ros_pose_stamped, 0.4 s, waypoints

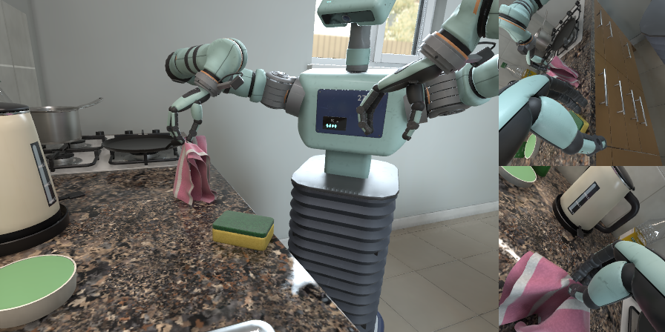R 476 -297 139, 0 0 -100, 70 -71 0, 1, tips 13 35 102, 18 48 104, 3 49 104. L 467 103 192, 6 -5 -100, 23 97 -3, 45, tips 13 -11 105, 18 -69 105, 3 -68 106. Camera 1005 99 266, -87 -40 -28, -42 91 2
right_pose: {position: {x: 0.4756, y: -0.2974, z: 0.1385}, orientation: {x: 0.925, y: 0.379, z: -0.002, w: 0.001}}
right_gripper: {position: 0.0008}
right_thumb: {thumb_x: 0.0134, thumb_y: 0.0350, thumb_z: 0.1024}
right_index: {index_x: 0.0181, index_y: 0.0478, index_z: 0.1043}
right_middle: {middle_x: 0.0033, middle_y: 0.0488, middle_z: 0.1043}
left_pose: {position: {x: 0.4673, y: 0.1032, z: 0.1921}, orientation: {x: 0.116, y: 0.992, z: -0.021, w: 0.034}}
left_gripper: {position: 0.0453}
left_thumb: {thumb_x: 0.0129, thumb_y: -0.0106, thumb_z: 0.1046}
left_index: {index_x: 0.0180, index_y: -0.0688, index_z: 0.1051}
left_middle: {middle_x: 0.0035, middle_y: -0.0681, middle_z: 0.1056}

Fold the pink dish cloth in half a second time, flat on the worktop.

right_pose: {position: {x: 0.5147, y: -0.3380, z: 0.0798}, orientation: {x: 0.925, y: 0.379, z: 0.000, w: 0.007}}
right_gripper: {position: 0.0000}
right_thumb: {thumb_x: 0.0142, thumb_y: 0.0432, thumb_z: 0.0992}
right_index: {index_x: 0.0174, index_y: 0.0402, index_z: 0.1014}
right_middle: {middle_x: 0.0035, middle_y: 0.0474, middle_z: 0.1031}
left_pose: {position: {x: 0.4674, y: 0.1031, z: 0.1920}, orientation: {x: 0.116, y: 0.992, z: -0.021, w: 0.033}}
left_gripper: {position: 0.0454}
left_thumb: {thumb_x: 0.0134, thumb_y: -0.0105, thumb_z: 0.1045}
left_index: {index_x: 0.0181, index_y: -0.0680, index_z: 0.1052}
left_middle: {middle_x: 0.0035, middle_y: -0.0682, middle_z: 0.1056}
